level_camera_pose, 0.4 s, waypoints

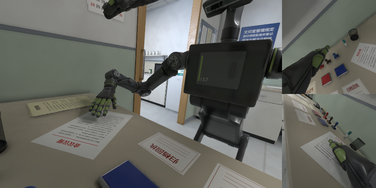R -135 239 550, 5 98 -21, -7 -21 -98, 29, tips 56 104 75, 26 143 98, 4 153 102, -18 145 97, -40 123 85. L 19 -56 279, 0 100 0, 71 0 70, 28, tips 56 -104 75, 26 -141 101, 5 -153 102, -17 -145 98, -40 -122 87. Camera 1055, 1 23 97, 100 -6 0
R466560387505598479493479402029t500500500i500500500m500500500r500500500l500500500 L505486320500600500571500570028t500500500i500500500m500500500r500500500l500500500

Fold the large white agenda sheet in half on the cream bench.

R466565387504598479493479402030i500501499l500499501 Li501497496r500499500l500498498
